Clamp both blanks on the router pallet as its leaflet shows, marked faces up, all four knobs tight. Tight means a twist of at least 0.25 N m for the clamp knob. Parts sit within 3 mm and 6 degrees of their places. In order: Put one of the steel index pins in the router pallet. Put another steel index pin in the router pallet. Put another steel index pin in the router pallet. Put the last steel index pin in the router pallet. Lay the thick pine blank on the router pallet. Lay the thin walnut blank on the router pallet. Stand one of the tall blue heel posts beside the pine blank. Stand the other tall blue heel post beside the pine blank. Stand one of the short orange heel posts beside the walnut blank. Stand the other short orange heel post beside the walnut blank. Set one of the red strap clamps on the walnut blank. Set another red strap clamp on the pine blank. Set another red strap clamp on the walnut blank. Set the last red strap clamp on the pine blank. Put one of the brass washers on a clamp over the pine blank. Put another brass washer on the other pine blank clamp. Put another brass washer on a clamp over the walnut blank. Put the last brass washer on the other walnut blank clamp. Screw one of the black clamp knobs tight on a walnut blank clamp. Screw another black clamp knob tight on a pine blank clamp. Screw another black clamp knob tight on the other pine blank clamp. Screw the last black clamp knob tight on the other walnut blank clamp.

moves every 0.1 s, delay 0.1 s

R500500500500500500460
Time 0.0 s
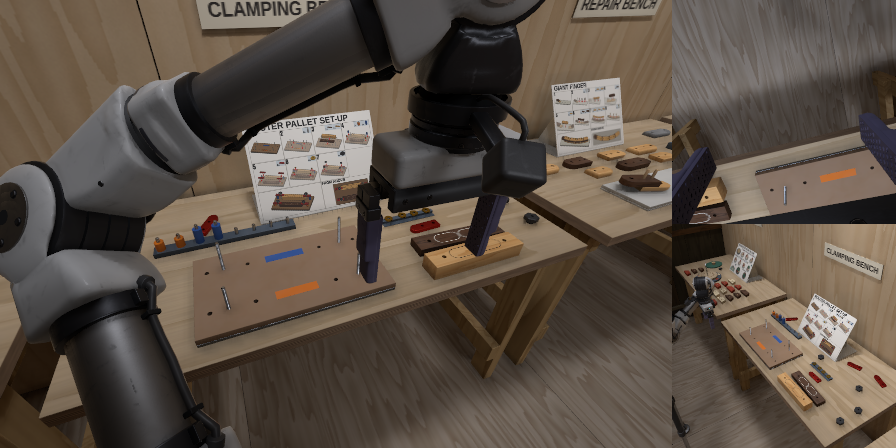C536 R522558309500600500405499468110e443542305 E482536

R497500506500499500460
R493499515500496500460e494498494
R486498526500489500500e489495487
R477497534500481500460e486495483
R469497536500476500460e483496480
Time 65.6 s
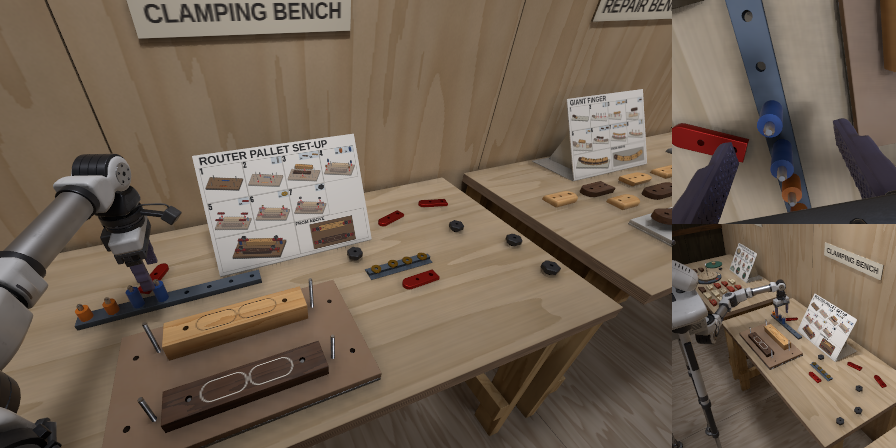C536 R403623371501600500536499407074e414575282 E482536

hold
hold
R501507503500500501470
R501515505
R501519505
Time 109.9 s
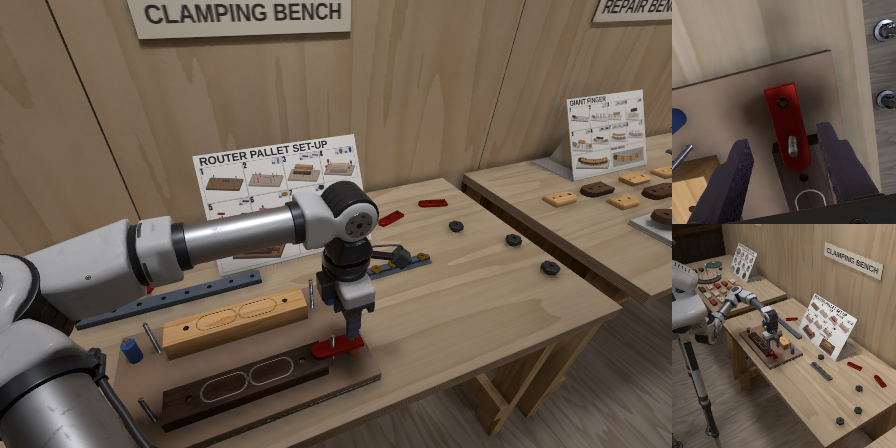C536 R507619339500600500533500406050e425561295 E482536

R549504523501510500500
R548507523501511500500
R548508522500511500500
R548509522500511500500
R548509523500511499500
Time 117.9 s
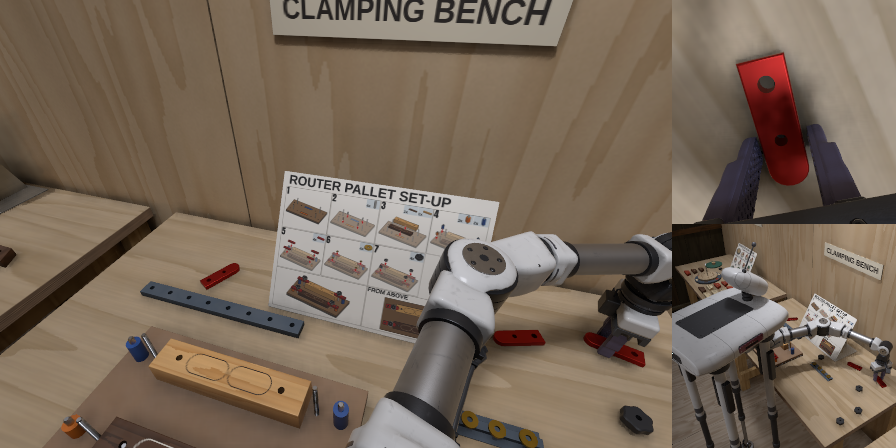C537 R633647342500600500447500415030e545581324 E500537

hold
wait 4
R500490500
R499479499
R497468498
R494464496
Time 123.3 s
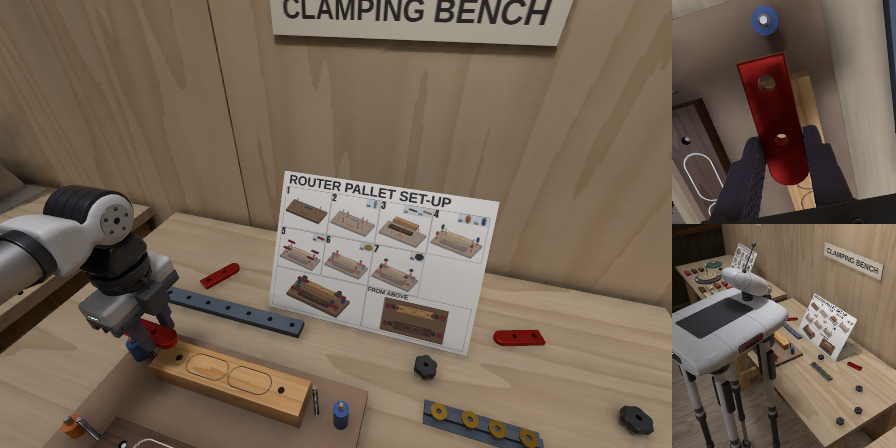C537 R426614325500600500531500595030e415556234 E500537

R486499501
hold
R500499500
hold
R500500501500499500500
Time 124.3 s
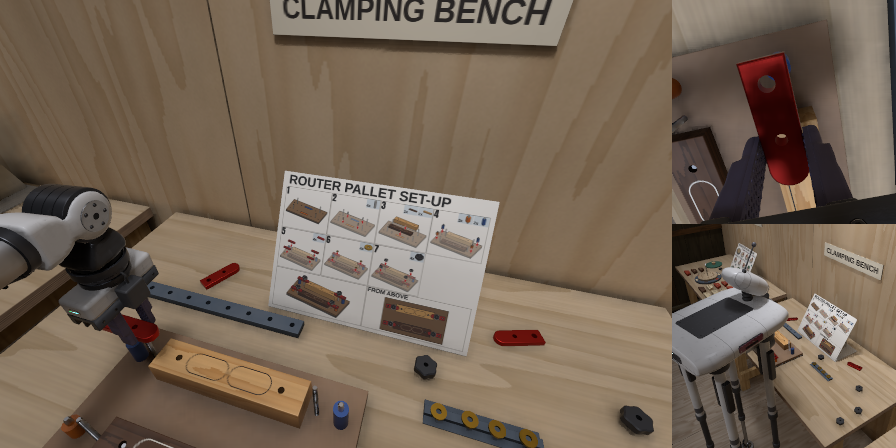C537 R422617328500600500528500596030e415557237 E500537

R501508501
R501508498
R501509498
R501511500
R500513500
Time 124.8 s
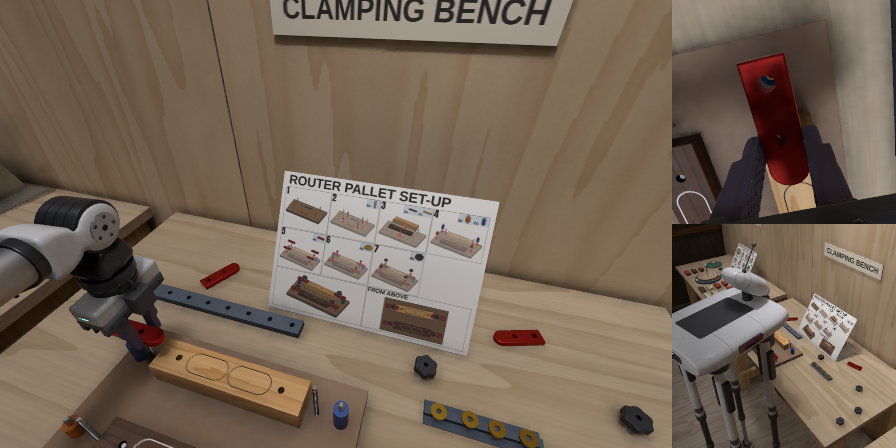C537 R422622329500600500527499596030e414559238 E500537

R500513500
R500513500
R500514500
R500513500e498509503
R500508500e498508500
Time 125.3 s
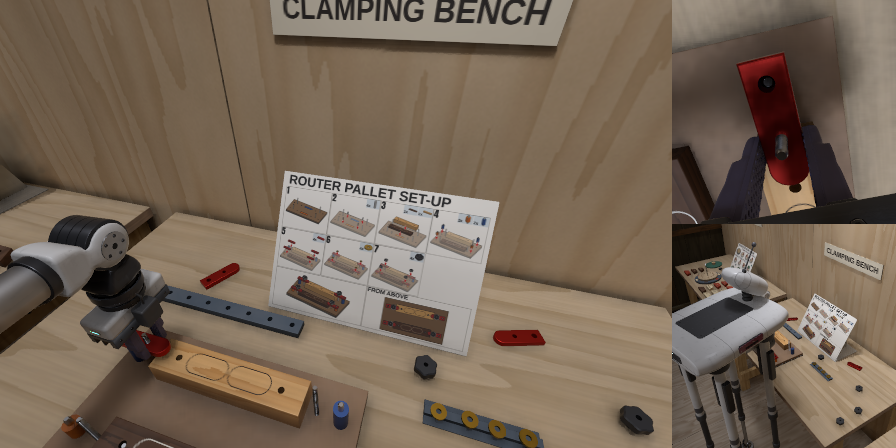C537 R422629329500600500528500596030e413562238 E500537

hold
hold
hold
R500501500499500500521
hold
R500501500500500500500
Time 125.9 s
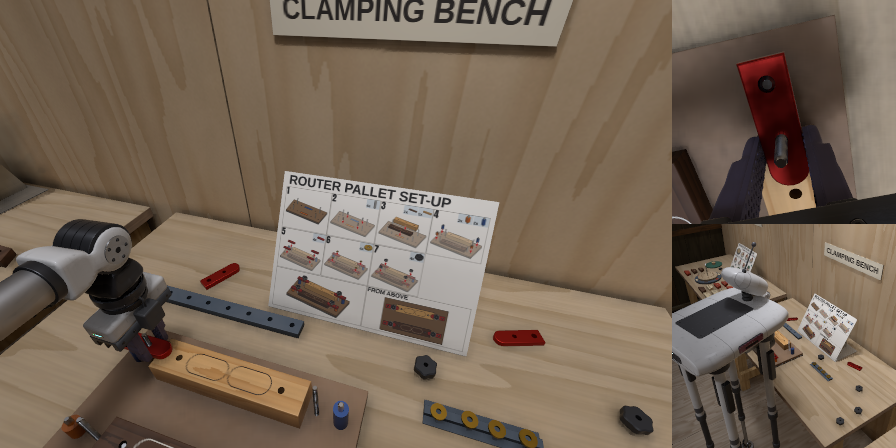C537 R422630329500600500528500596030e413564239 E500537

hold
hold
hold
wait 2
R499489500
R500477502
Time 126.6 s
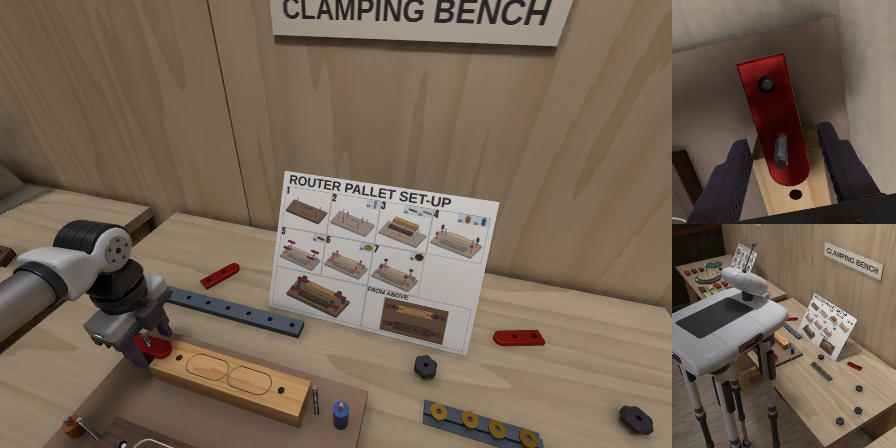C537 R422630329500600500528500596051e413564239 E500537

R502468509
R503466519500503500500
R504477528500513500500
R505492534500524500500
R505502534500530500500
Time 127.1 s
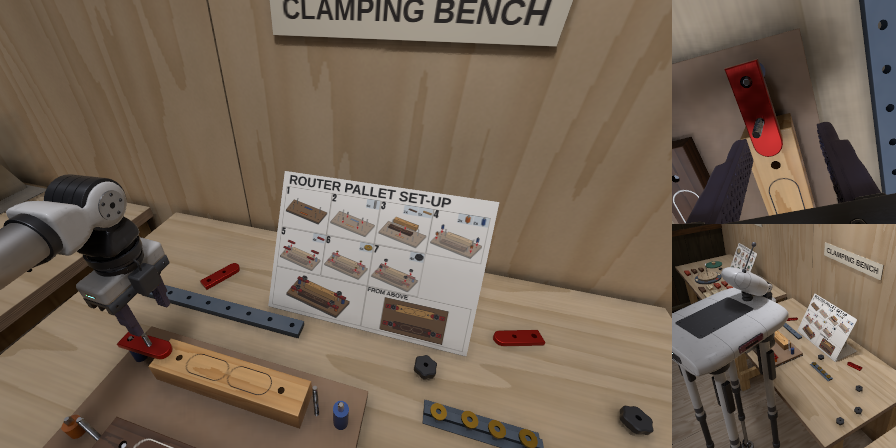C537 R423616336500600500535500593051e414558246 E500537

R505506531500533501500
R504507528500534501500
R504508527500534500500
R504509527500534500500
R504510527501534500500
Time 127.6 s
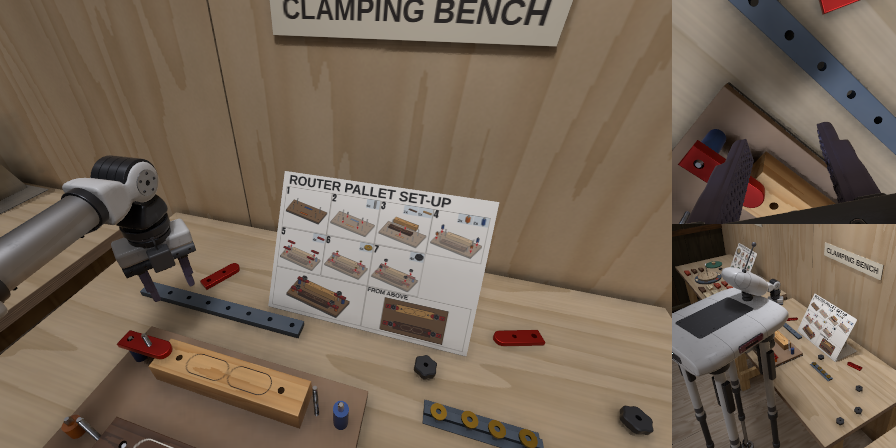C537 R426619355500600499586500551051e415564266 E500537

R504510527501534500500
R504509527500534501500
R504509527500534501500
R504510527500534500500
R503510527501534500500
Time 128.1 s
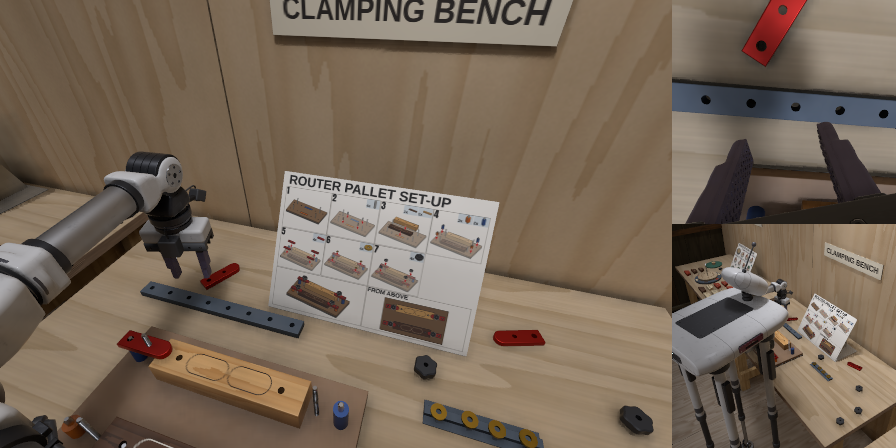C537 R428624368500600499600500496051e418569278 E500537

R504509528501534501500
R504509529500534501500
R504510529500532500500
R504510526500523500500
R503508522501512500500
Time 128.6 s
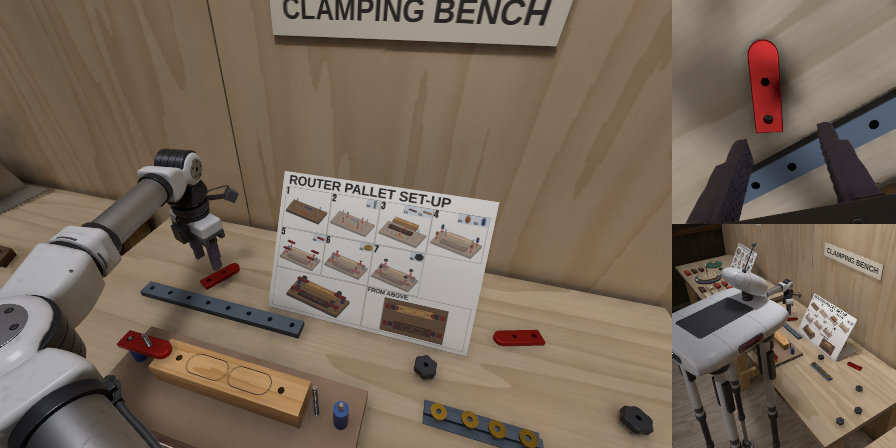C537 R430629383500600499578499438051e425573293 E500537

R502504513501505500500
hold
hold
hold
R500509500
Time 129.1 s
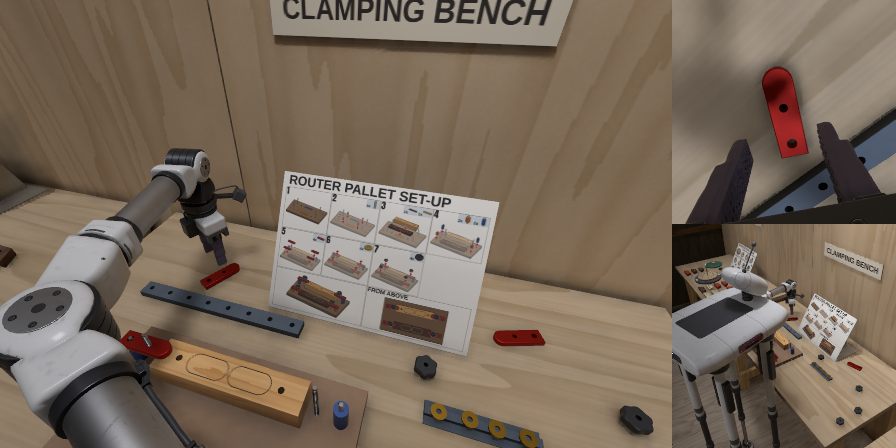C537 R430631389500600500570500429051e429575298 E500537

R501519500
R501527500500501501500
R501529500
R501526500
R500520500
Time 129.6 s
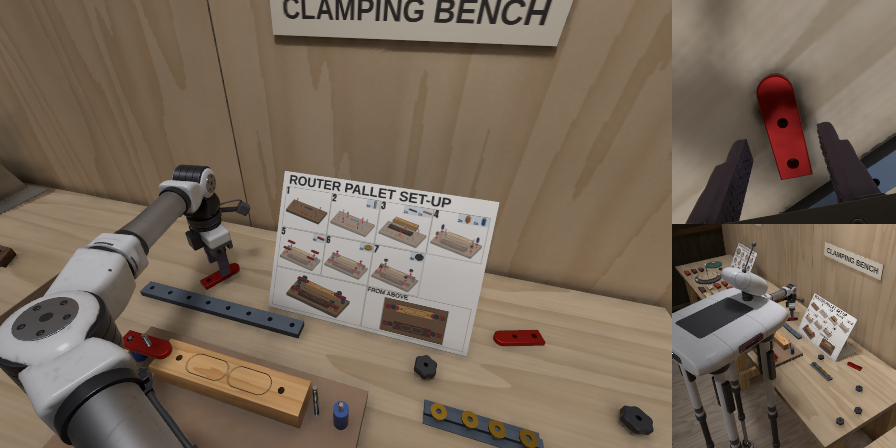C537 R431642389500600500570500428051e428580298 E500537

R500511500
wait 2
R500499500500500500460
R500500500500500500460
R500500500500500500460
hold
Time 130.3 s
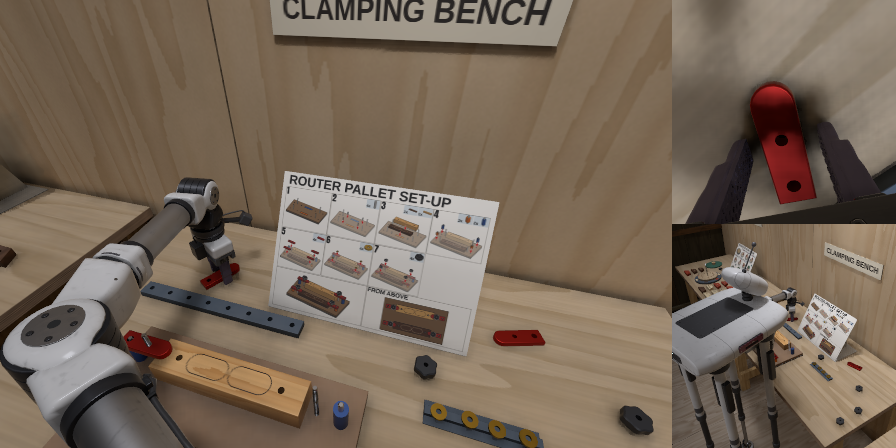C537 R431647389500600500570500428051e428583298 E500537

R500500500500500500462
hold
hold
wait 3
R500489500
R499478499
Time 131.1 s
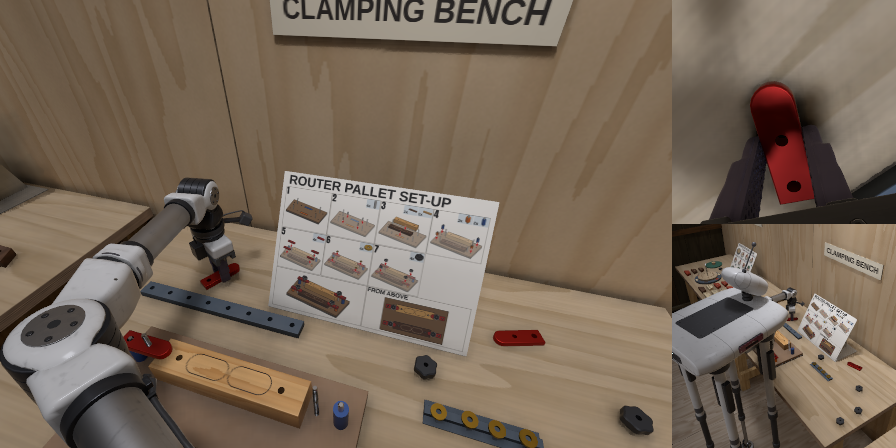C537 R431647389500600500570500428030e428583298 E500537

R496467494
R493463489
R491469487
R492481487
R495491492
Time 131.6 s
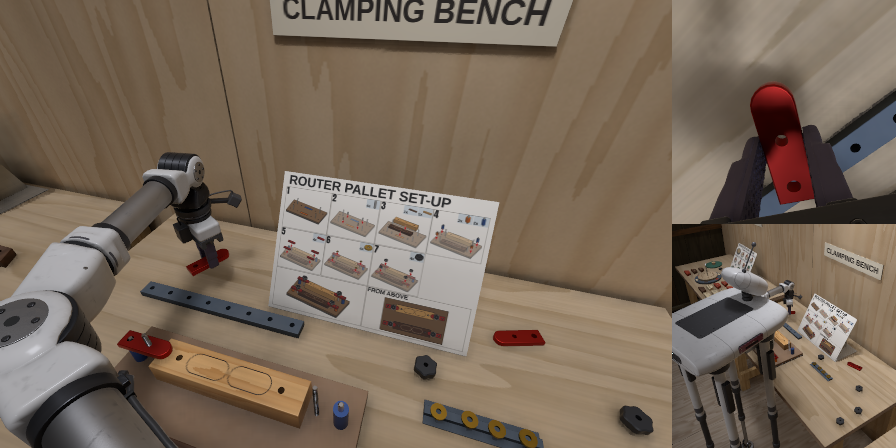C537 R428631385499600500570501428030e426575294 E500537

R498497497
hold
hold
R494495492500498500500
R488489483500494500500
R482486473500484499500
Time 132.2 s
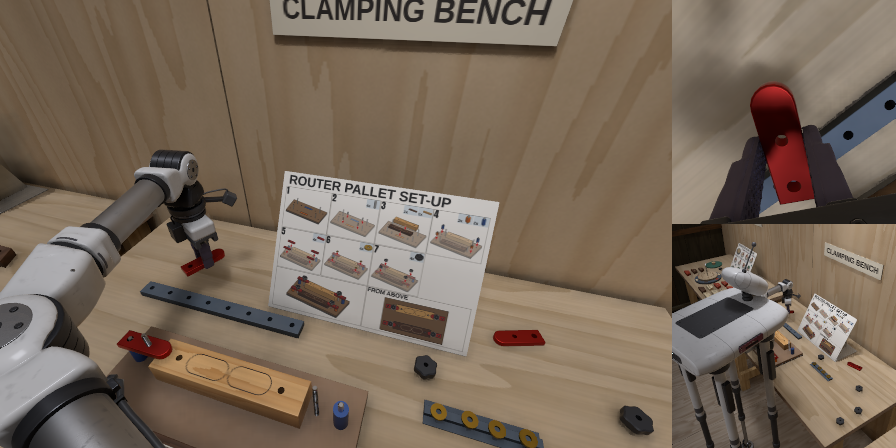C537 R426629382499600500570500429030e424573291 E500537

R479488467500474499500e484497468
R477491466500468500500e485498466
R478493467500466500500e488494468
R478495468500466500500
R478496467500465499500
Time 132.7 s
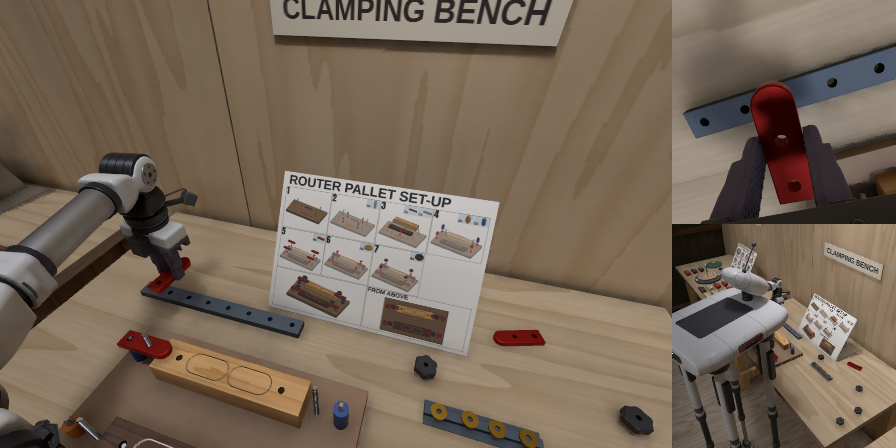C537 R415623365500600500595501469030e417570274 E500537

R478497467500465499500
R478497467500465500500
R478498468499465500500
R478498467499465499500
R478498467500466499500
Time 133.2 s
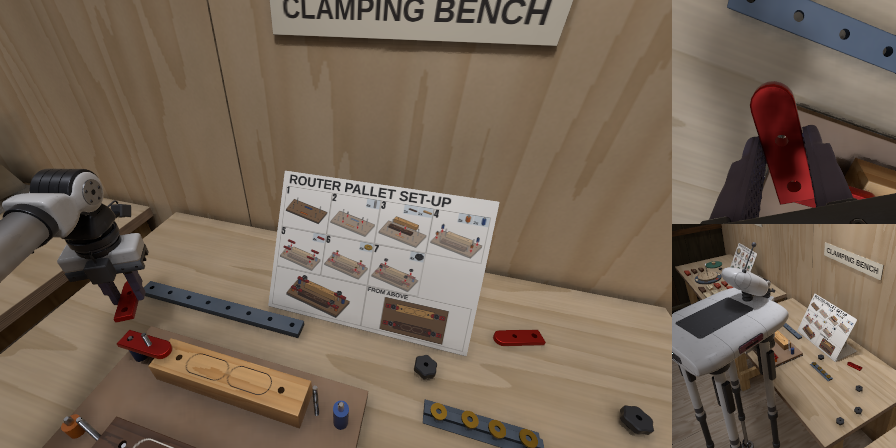C537 R403621348499600500594500534030e413567257 E500537

R478497467500466500500
R478497467500465500500
R478497468500465500500
R478498468500465500500
R478498467500466500500
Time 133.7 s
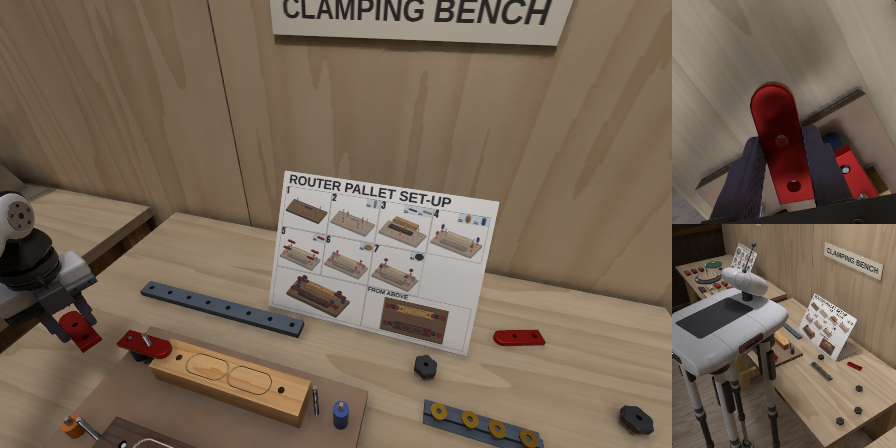C537 R391620330500600500554500584030e413564241 E500537

R477497465500468500500
R477496464500471500500
R480497470500481500500
R485498478500492500500
R492500488499497500500
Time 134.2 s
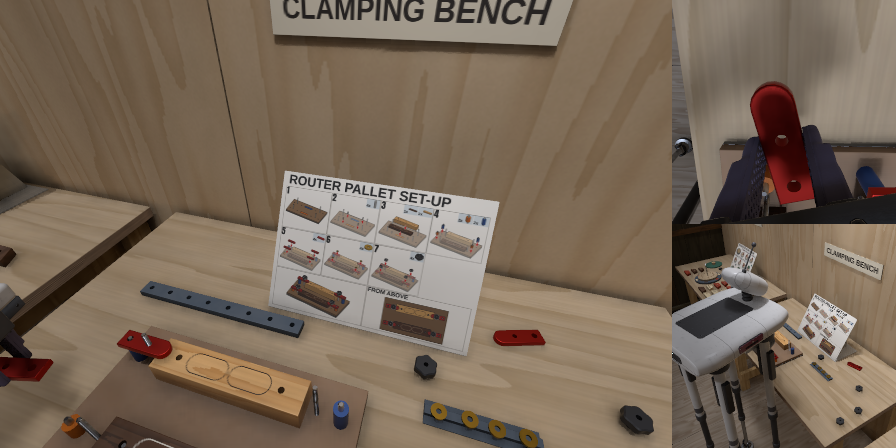C537 R380619312500600500502500600030e415561228 E500537

hold
R500500500
hold
B499500499
B492500493
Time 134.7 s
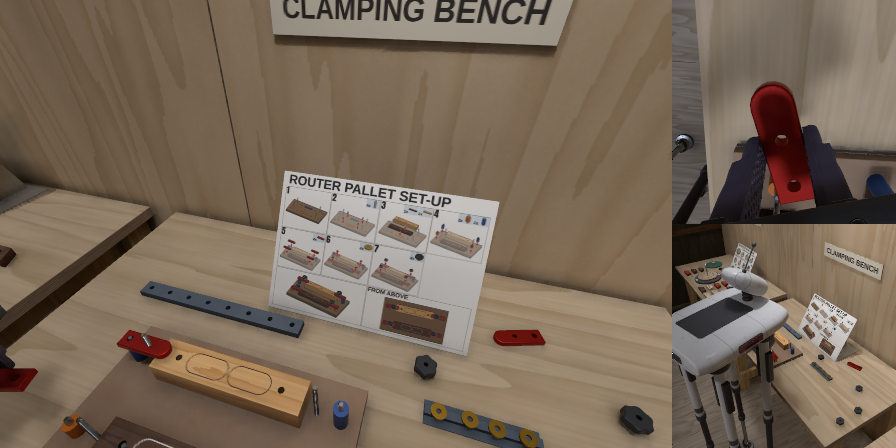C537 R377619309500600500500500600030e415561226 E500537

B479500481
B464501467
R500498498501500500500 B451502456
B444502450
B441502447
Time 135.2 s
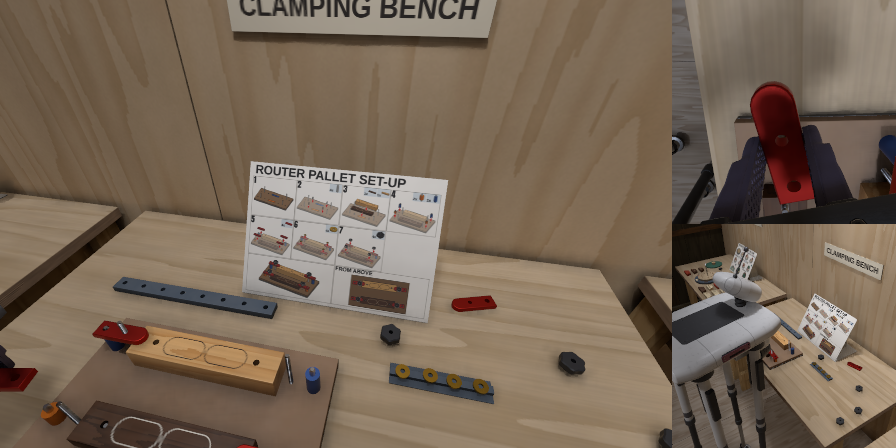C537 R377619309500600500500500600030e414561227 E500537

B443502448
B449501454
B459501463
B473501474
B488501488
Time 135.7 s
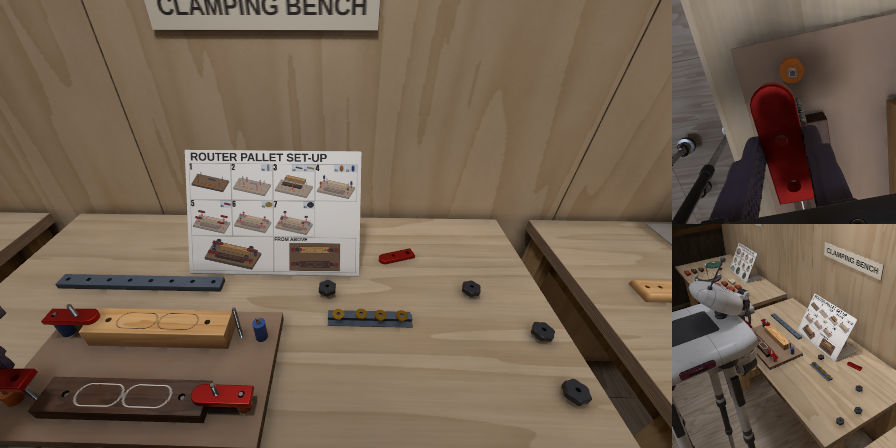C537 R377619309500600500500500600030e414562227 E500537

hold
hold
hold
hold
hold
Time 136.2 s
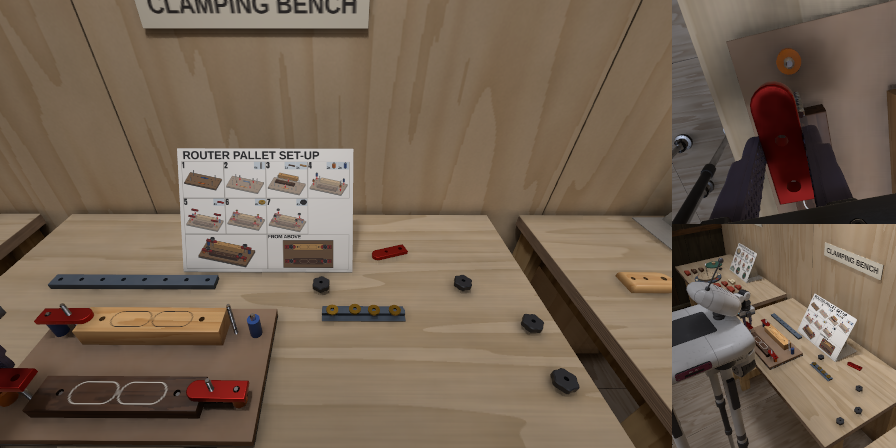C537 R377619309500600500500500600030e415561226 E500537

hold
R499503505
R498506509
R498507511
R498506510
R499507505
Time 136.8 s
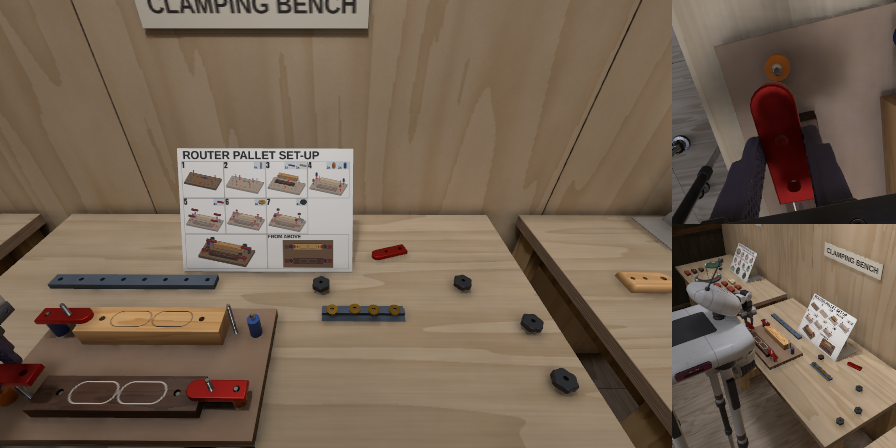C537 R377621312500600500500500600030e414563229 E500537

R501508501
R501508499
R501509498
R501511499
R500513500
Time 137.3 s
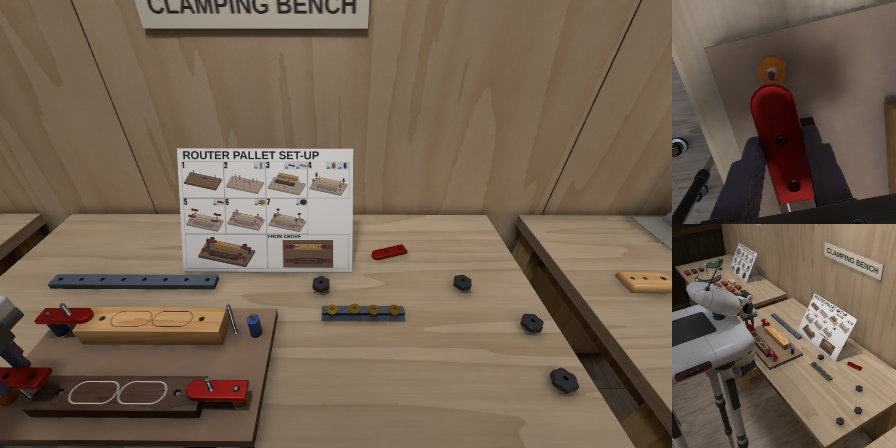C537 R377626313500600500500500600030e414565230 E500537

R500514500
R500514500
R500514500
R500513500
R500511500
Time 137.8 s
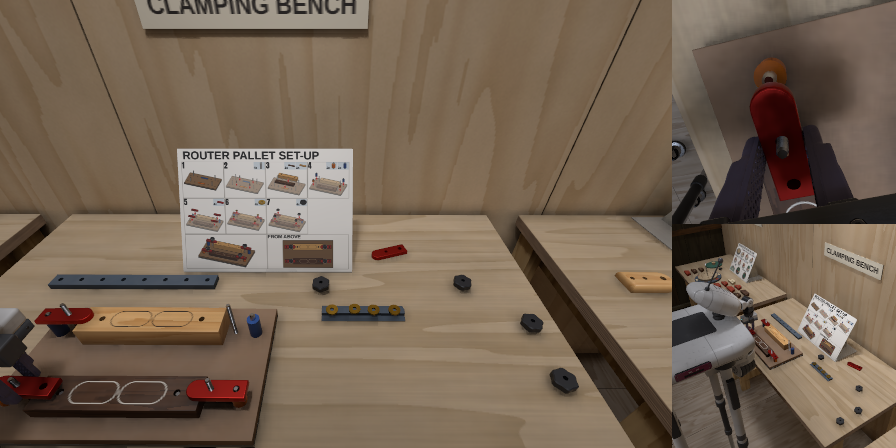C537 R377633313499600500500500600029e413568230 E500537

hold
hold
R500498500
R500487500
R501471499
R501460497
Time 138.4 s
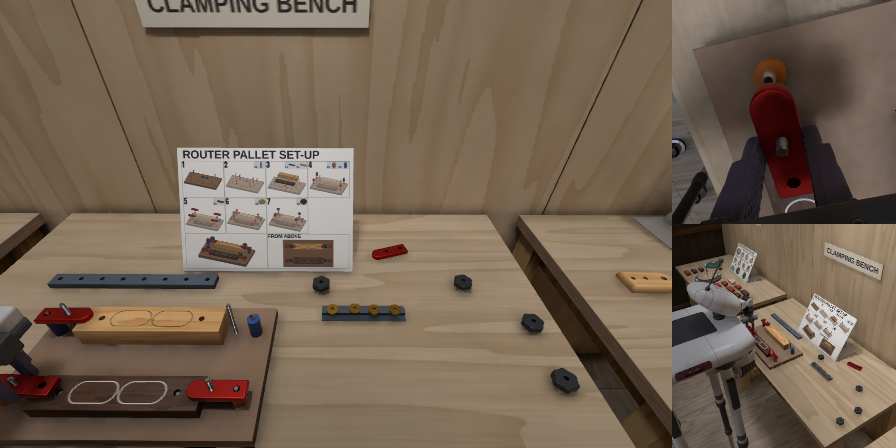C537 R377629313500600500500500600030e413567229 E500537

R503470492
R505485488
R504495491
hold
hold
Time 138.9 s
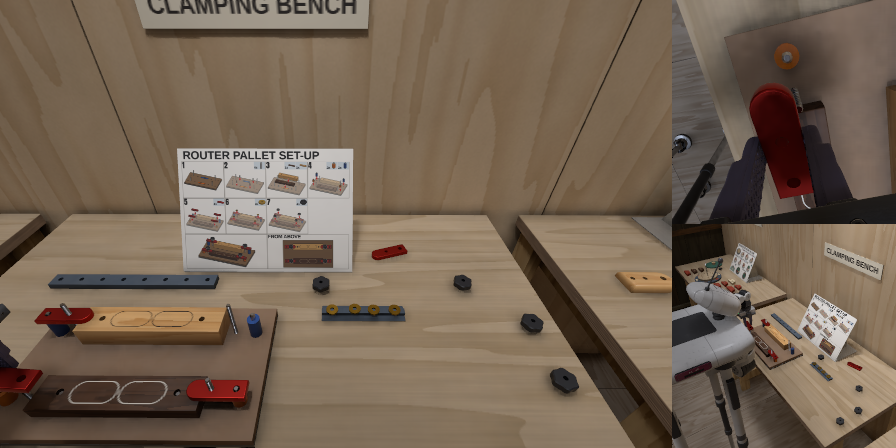C537 R378619309500600500500500600030e415561226 E500537

hold
hold
R497503505500500499500
R495506509500501497500
R495507511500502497500
R496506509500502498500
